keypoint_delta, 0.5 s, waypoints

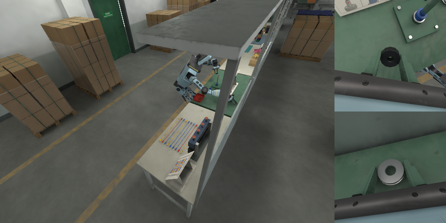R 927 1436 1601, 69 55 -47, -57 0 -82, 56. L 795 1308 2288, 17 88 -45, -93 -1 -36, 38. Base. Camera 2272, -5 69 72, 100 7 0

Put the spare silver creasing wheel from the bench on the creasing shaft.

R498487502494500491506500508 L500500500505499502494499498
